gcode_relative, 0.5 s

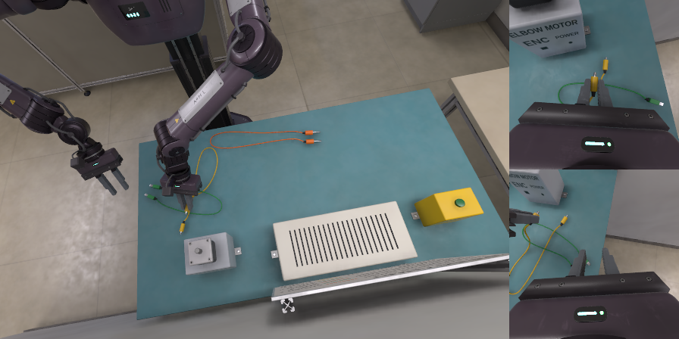R 467 -259 145, 60 16 -79, 26 -97 0, 30. L 548 -61 92, 47 -15 -87, -31 -95 -1, 13. Base. Camera 790 191 873, -38 -2 -92, 16 98 -9

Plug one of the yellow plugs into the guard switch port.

T1 G91 G1 X0.2 Y3.4 Z0.8
T2 G91 G1 X0.2 Y3.2 Z0.1 A-0.1 B0.0 C0.0 S0.4
M100 (base) 2.0 108.0 0.0
